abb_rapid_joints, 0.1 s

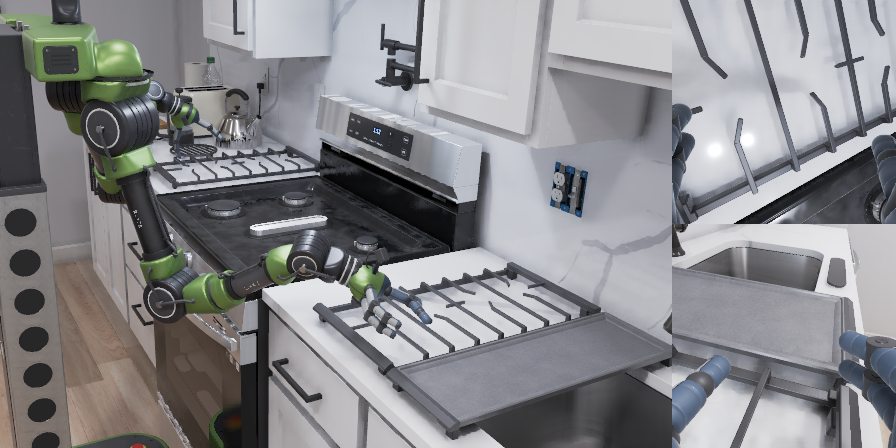R joints 50 11 110 19 -55 79, 468 -730 90, 22 -92 -34, -95 -28 16, 80, tips 0 -49 145, 12 48 147, -12 48 147. L joints 52 27 110 51 -92 125, 521 597 121, 42 15 -89, 86 -37 35, 126, tips 0 75 145, 12 -74 147, -12 -74 147. Torso joints 561. Base. Camera -272 -1754 725, 46 82 -34, 88 -48 3
T_ROB_R: MoveAbsJ [50.2,11.3,110.3,18.8,-54.8,78.9], vmax, fine, tool0;
T_ROB_R: g_MoveTo 79.8;
T_ROB_R: Set_thumb [0.0,-48.9,145.4];
T_ROB_R: Set_index [11.5,47.8,146.5];
T_ROB_R: Set_middle [-11.5,48.2,146.6];
T_ROB_L: MoveAbsJ [52.5,26.9,110.1,50.5,-92.1,124.8], vmax, fine, tool0;
T_ROB_L: g_MoveTo 126.1;
T_ROB_L: Set_thumb [0.0,75.2,145.2];
T_ROB_L: Set_index [11.5,-74.1,146.5];
T_ROB_L: Set_middle [-11.5,-74.1,146.5];
Set_torso [561.3];
Set_base [0.0,0.0,0.0];

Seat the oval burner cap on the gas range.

T_ROB_R: MoveAbsJ [54.8,18.4,100.7,17.7,-52.5,79.5], vmax, fine, tool0;
T_ROB_R: g_MoveTo 80.3;
T_ROB_R: Set_thumb [0.0,-48.7,145.3];
T_ROB_R: Set_index [11.5,47.3,147.0];
T_ROB_R: Set_middle [-11.5,48.1,147.0];
T_ROB_L: Set_thumb [0.0,74.7,145.6];
Set_base [0.1,0.1,0.0];
